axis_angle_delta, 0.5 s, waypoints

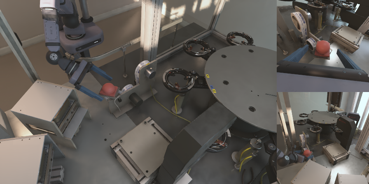R 570 -88 154, 63 52 -57, 63 -78 0, 128. Camera 1142 -341 869, -49 40 -77, 62 79 2

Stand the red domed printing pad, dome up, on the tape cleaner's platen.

position: -1.8 -1.4 7.4; rotation: -0.60 0.78 -0.17 5.7
